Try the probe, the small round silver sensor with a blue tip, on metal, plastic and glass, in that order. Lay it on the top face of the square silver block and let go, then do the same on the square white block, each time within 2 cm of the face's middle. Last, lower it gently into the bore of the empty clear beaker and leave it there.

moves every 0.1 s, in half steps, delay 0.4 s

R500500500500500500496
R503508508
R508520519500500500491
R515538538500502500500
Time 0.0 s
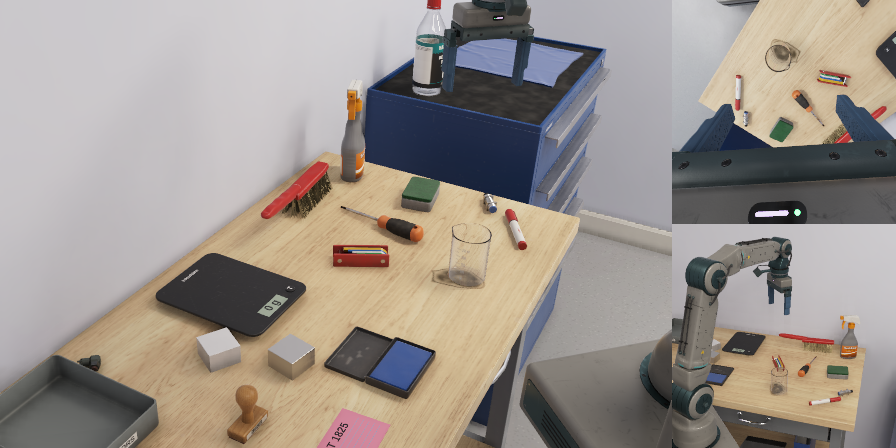C531 R559614547500600500404500472110e616559480

R521556558500504500490
R525570567500504500500
R527574573500506500490
R527574573500506500500
R527574573500508500491
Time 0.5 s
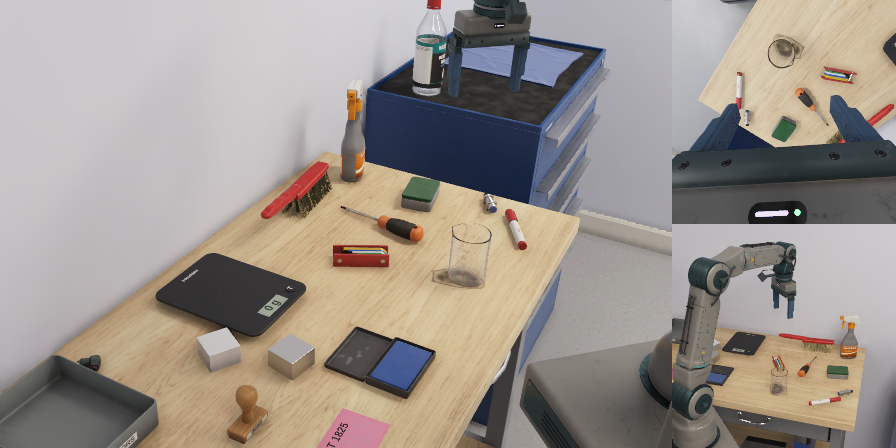C531 R562621555500600500404500473087e614560484

R527574573500508500500
R527572573501508502490
R528574572501506502500
R528574572502506499490
R527574573502508499500
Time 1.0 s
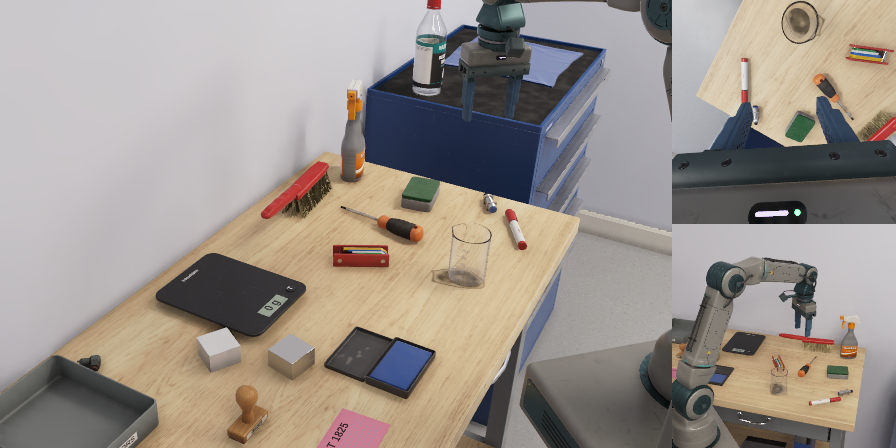C531 R568640574500600499402500479068e609566498

R527574573500508500496
R526576572500508500500
R526578569500508500500
R524580566503506501500
R523582564503506501500
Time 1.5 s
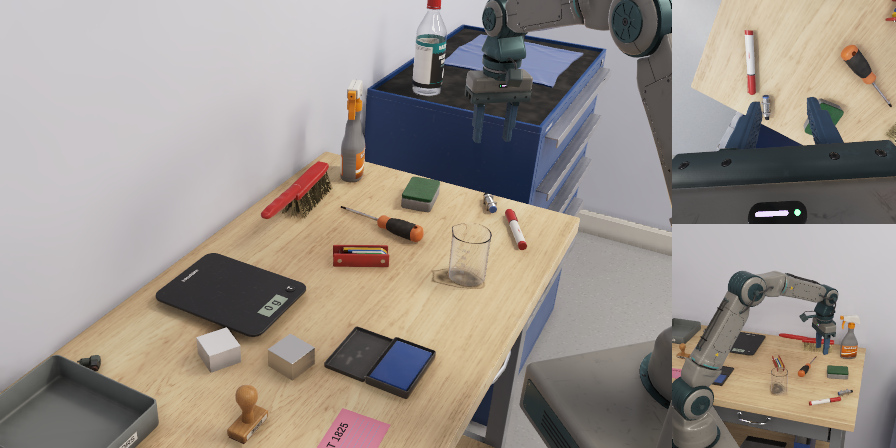C531 R576659593500600500401500485044e606576514

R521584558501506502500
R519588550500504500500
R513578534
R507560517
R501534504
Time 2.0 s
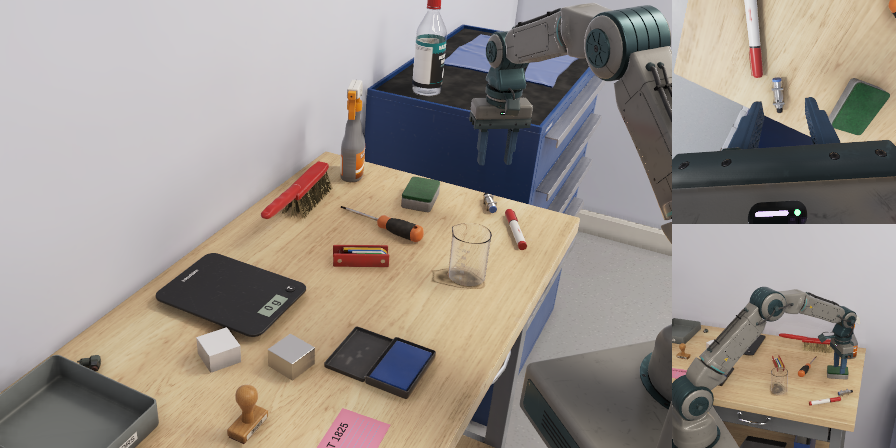C531 R582681609500600500400500491044e605592530

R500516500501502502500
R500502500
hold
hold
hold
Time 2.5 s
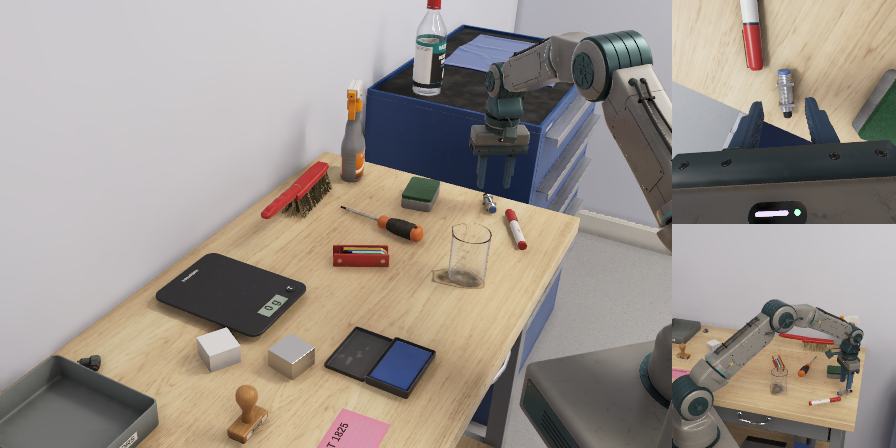C531 R584694614500600500400500492044e605600537

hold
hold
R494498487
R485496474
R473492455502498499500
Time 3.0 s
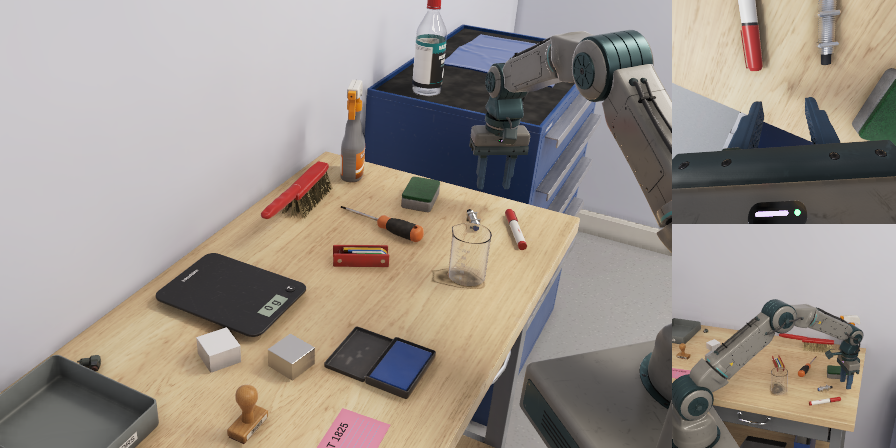C531 R584694614500600500400500493044e605600537

R464490442
R459494434499498498500
R463504436499498498500
R475516454
R487522477
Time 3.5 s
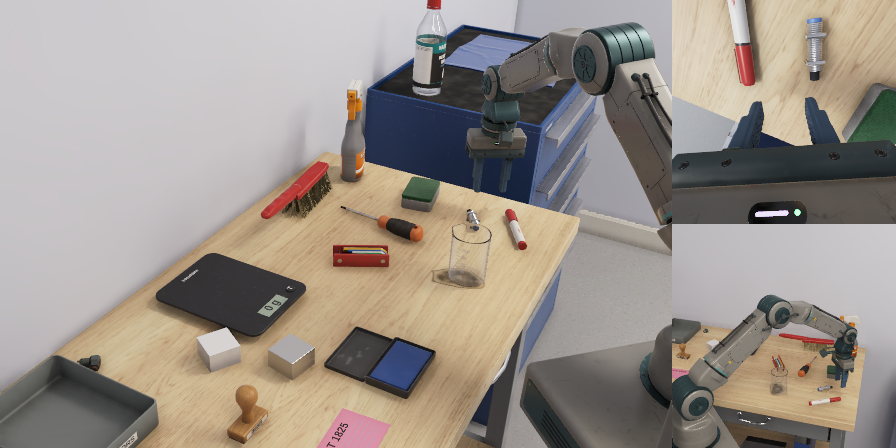C531 R579693606500600501400500492044e602594531

R496516493
hold
hold
hold
R497510499
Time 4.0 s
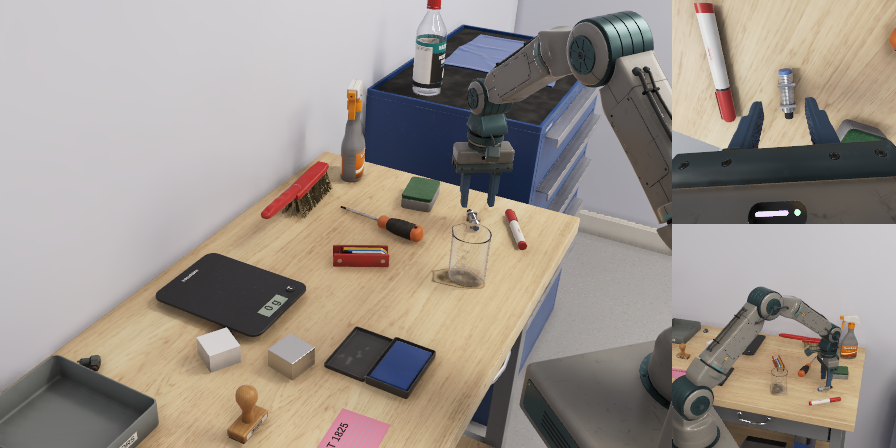C531 R573696596501600500400501491044e599591527

R497524499
R496536498499498503500
R497542499
R500536500
R499526498
R499512498
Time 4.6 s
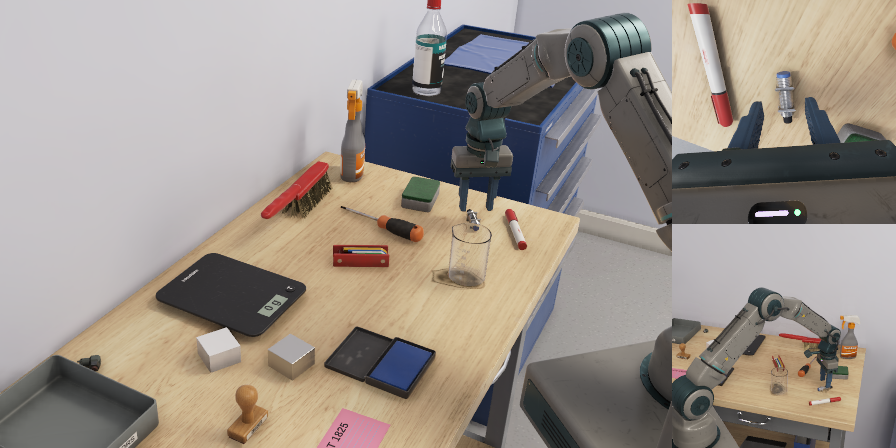C531 R572699596501600500400501491044e598593528

hold
hold
R500500500500500500460
R500500500500500500460
R500500500500500500471
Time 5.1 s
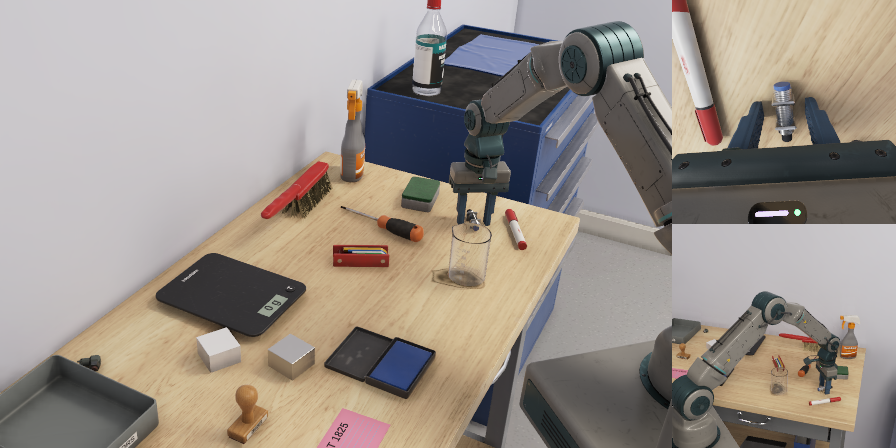C531 R572706596500600500400500490044e598595530

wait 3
R500484500
R500468500
R500446500
R500436500
R500440500
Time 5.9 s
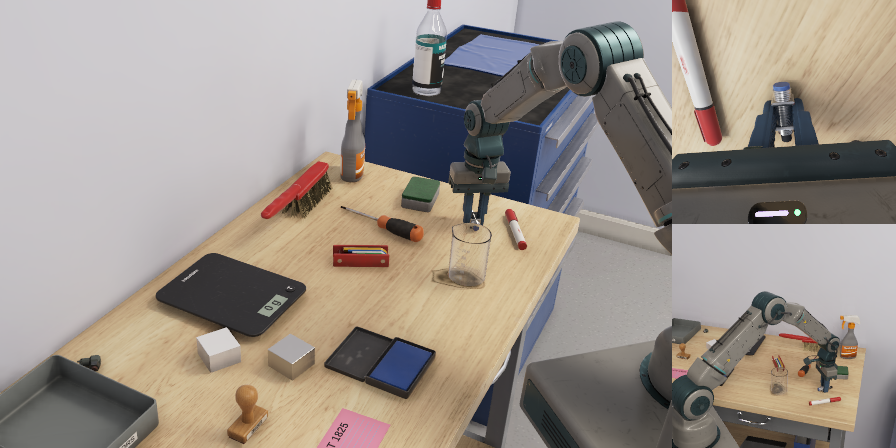C531 R572706596500600500400500490017e598595530

R502456499
R500478500
R500492500
R500500500
hold
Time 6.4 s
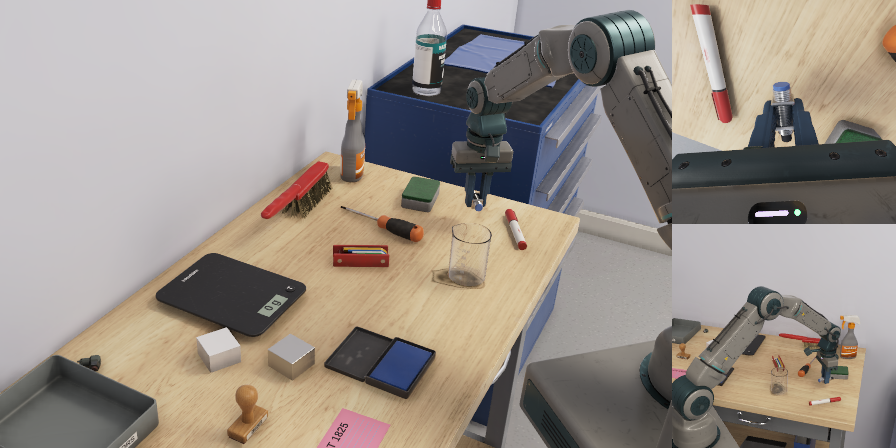C531 R572692596499600500400499490017e600589525

R500496500
R498480497500502500500
R495460492
R481438474502504499500
R468430454
R449442433499504498500
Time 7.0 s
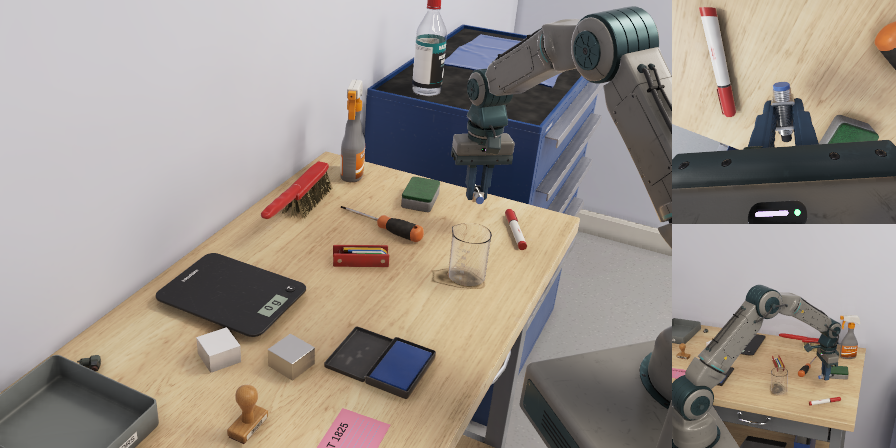C531 R572690596500600500400500490017e600588524

R440466420499504498500
R434488414499504498500
R432496411500504500500
R432498411498506501500
R432500411498506501500
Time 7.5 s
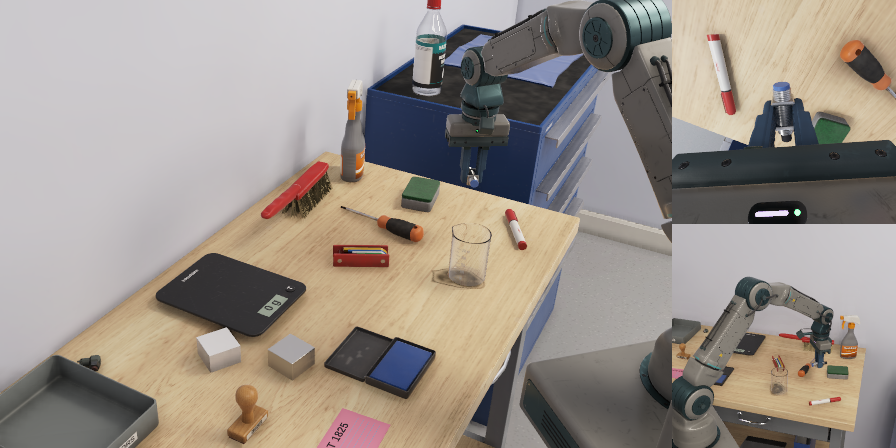C531 R564676585500600500400500494017e598579512

R433500410500506500500
R433500410500504500500
R432498411500504500500
R433500412500504500500
R432500411500504500500
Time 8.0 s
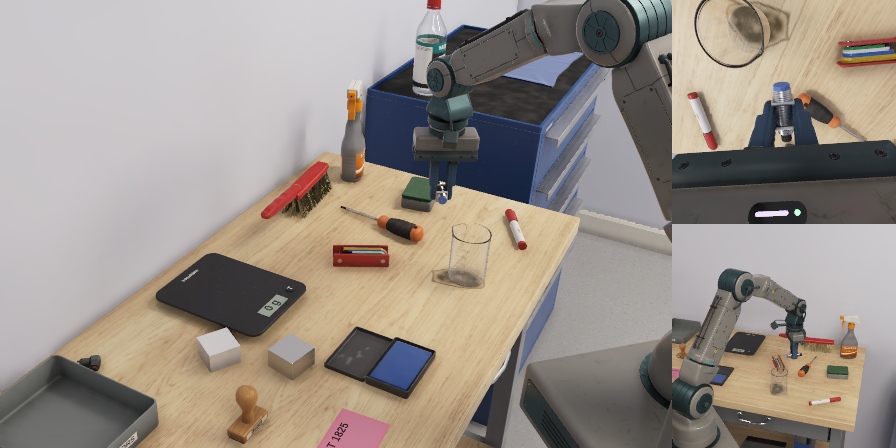C531 R546675562500600500400500498017e592574500

R433500410498506501500
R433498410
R432500411500504500500
R432500411500504500500
R432500411500506500500
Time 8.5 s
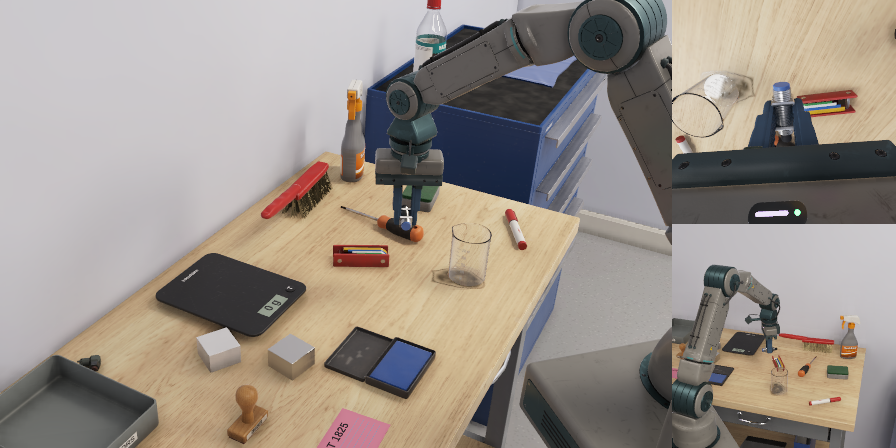C531 R528675539500600500400500503017e586573490

R433498412500506500500
R433500412500504500500
R432502411500504500500
R433502410500506500500
R435510411
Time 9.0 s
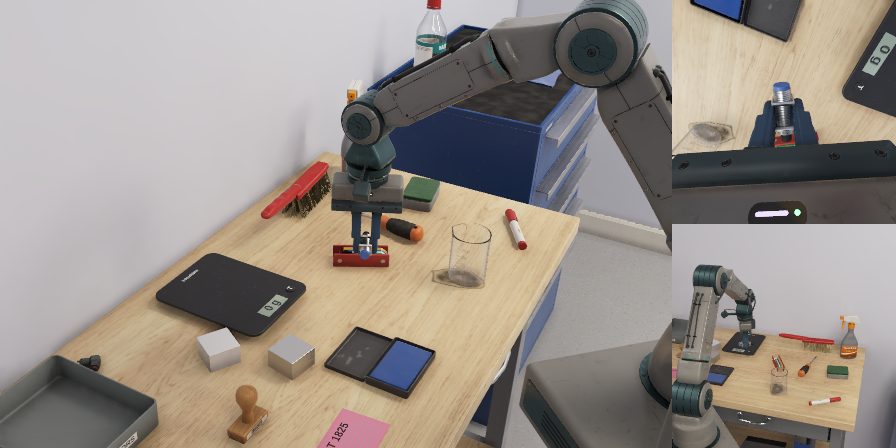C531 R510675516500600500400500507017e578575481

R438524416499504503500
R448552431
R463570450
R481570474500500500500
R493554490
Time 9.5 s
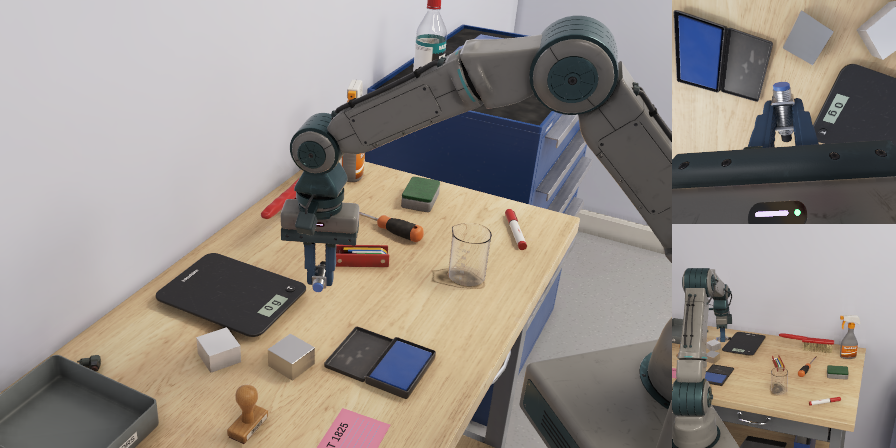C531 R492677493501600500401501511017e568582472

R502528499
hold
R501500502
R500500500
R500502500
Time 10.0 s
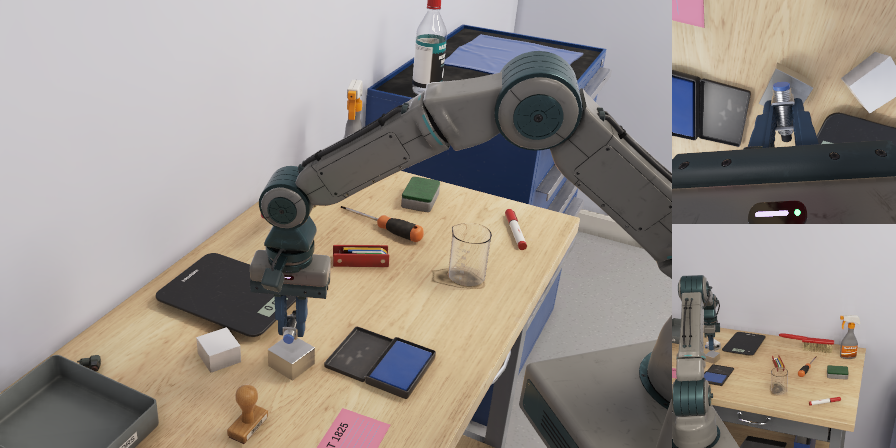C531 R485692484501600500401501513017e560590470

R498512497
R497524495
R495528496
R497522499
hold
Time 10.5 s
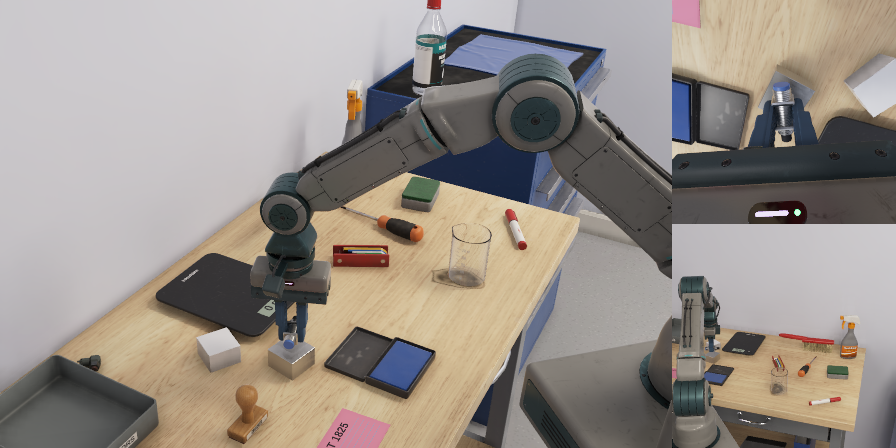C531 R485693484500600500401500512017e560590470

R502502499500502500500
hold
hold
R502504499500500500527
R500502500
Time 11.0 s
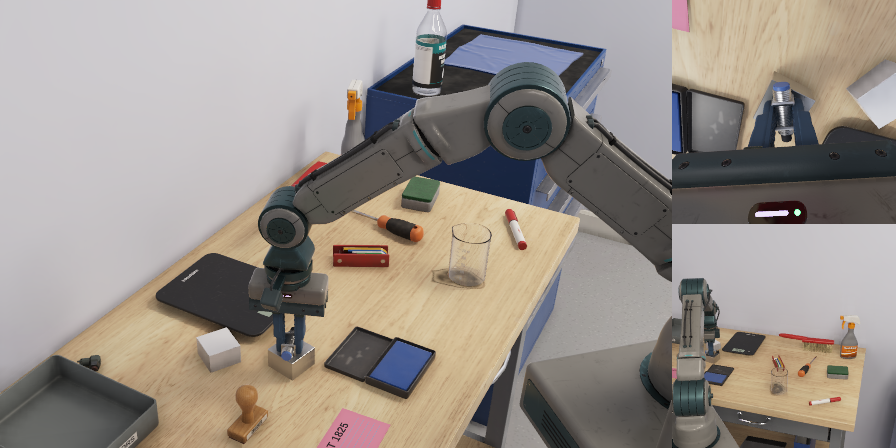C531 R485698483500600500401500512017e558592470

hold
hold
R503496501
R501488502496500501500
R501476504491500501500
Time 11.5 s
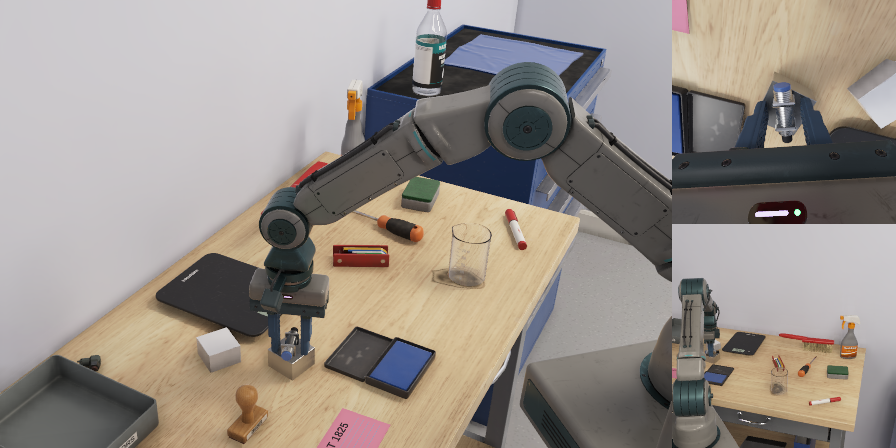C531 R485698483500600500401500513044e558592470

R500468507484500501500
R500464507478500503500
R501468504481500503500
R501472504485500503500
hold
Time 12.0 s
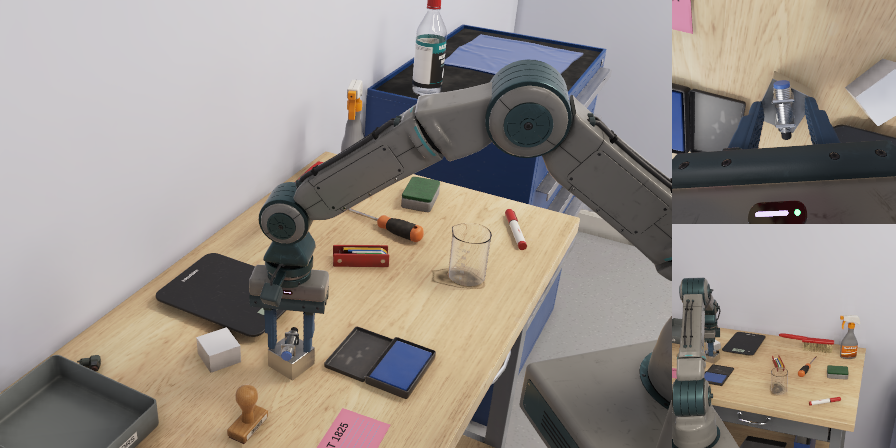C531 R485695484500600496401500513044e559591473

hold
R500500500
hold
R502502499
R502520496
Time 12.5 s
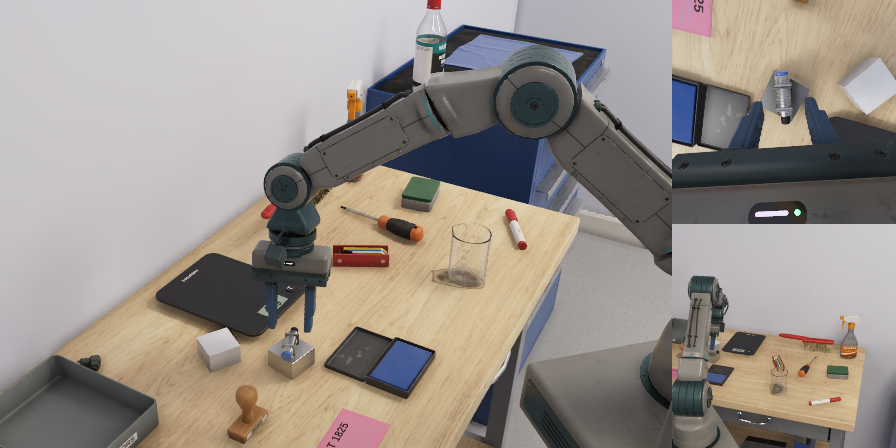C531 R485688485498599483401500513044e562589479

R500538493
R499546491
R499540491
R501524494
hold
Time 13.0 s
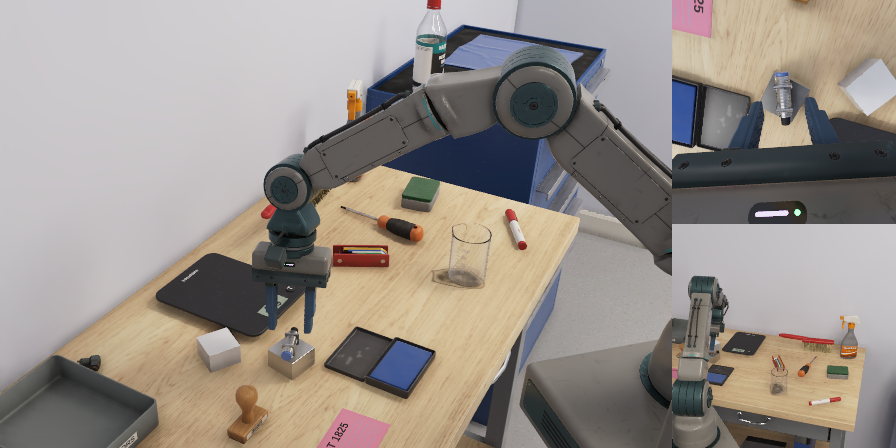C531 R485691484498599483401500513044e561591479

hold
R500500500500502500460
R500500500499502498460
R500500500499500498471
hold
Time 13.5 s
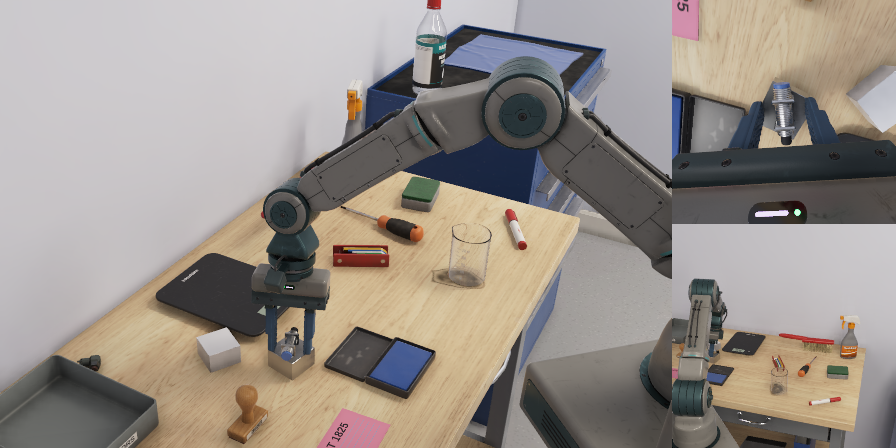C531 R485698483498599483401500513044e559593479

hold
hold
R498482501
R494464502500504500500
R479450504501514502500
R461452506501526502500
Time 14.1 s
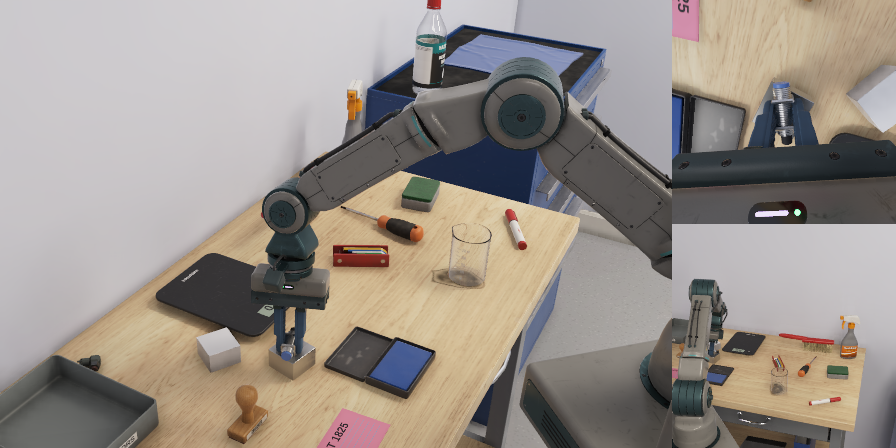C531 R484698483498598483401501514017e559593479

R446466509500534500500
R438482512500538500500
R434492512498538501500
R434500512500538500500
R436508511501538502500
